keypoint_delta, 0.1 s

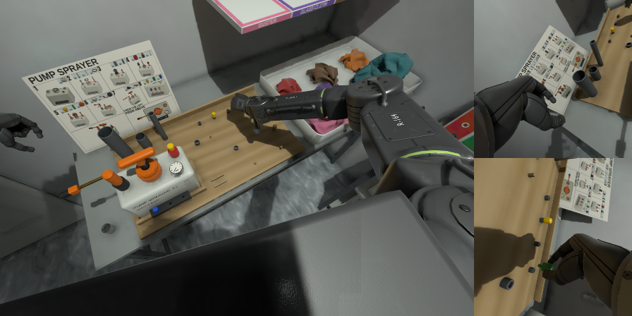R 20 590 565, 18 69 70, -97 0 26, 5, tips 13 26 105, 14 51 106, 6 38 53, -9 35 47, -18 35 43. L -516 409 271, 0 100 0, -5 0 -100, 16, tips 13 -19 105, 13 -60 105, 5 -36 62, -8 -34 55, -18 -32 50. Base. Head -15 61. Camera 681, 0 88 48, 100 0 0

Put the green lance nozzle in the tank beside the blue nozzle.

R502492430480499507490499501t501508498i501492498m500500501r500500500l501499501 L500500500500500500500500500t501501500i500500500m500500500r500500500l500500500 B500500500
